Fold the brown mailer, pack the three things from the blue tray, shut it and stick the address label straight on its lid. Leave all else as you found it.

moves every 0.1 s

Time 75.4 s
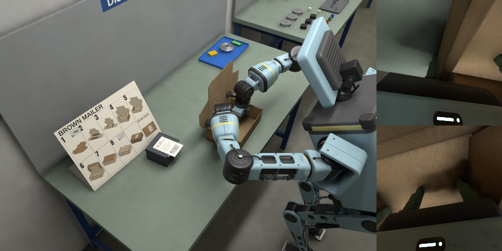C545 R564771522499600500553500585079e629700559 L549769479520597488552500585012e545711410

L504520497
hold
hold
R500485500 L504515497497500495517
R500458500e507476499 L504510498497500495523
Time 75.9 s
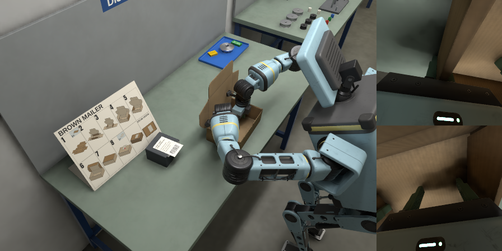C545 R564767522500600500553500585080e629699559 L549769479520597489552500585020e545711409

R499437501e509467497 L504503499
R503438504500499500496e510469498 L502494501
R514459524500494500500e519479517 L498473505497500497500
R525481545500489500495e529489536 L493452508e502477511
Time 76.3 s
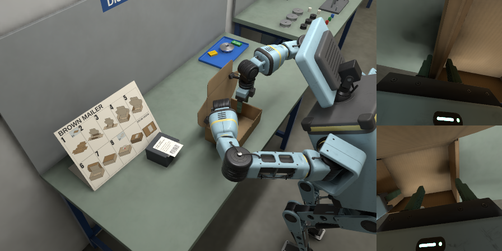C545 R568745528500600500548500588071e635687562 L549762480523596486552500586035e545709411

R532496555499486499500e535498544 L492447505500504499500e503475507
R533502557500485499496e538502543 L493454498501510500505
R533505556500486500500e539505540 L496469491503518500500
R533506556500486500495e542507537 L498481489504526500506
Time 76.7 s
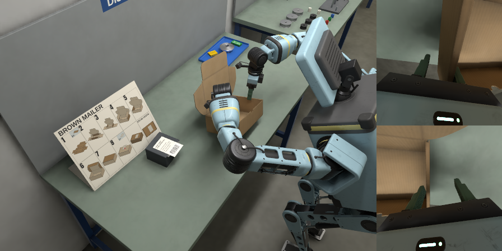C545 R580744548496600495527505596070e651687580 L548745481520597486568497573052e546700413

R537509567503487498500e542509533 L495487481504529501500
R499501499501499500500 L499500500500500500500
hold
R501501502502499499506
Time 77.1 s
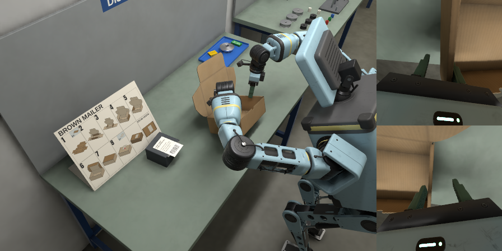C545 R580743548494600493526509596063e654688583 L549745482518597483570499572046e546699416

hold
hold
R503503497 L502508494
R505506493 L504515489
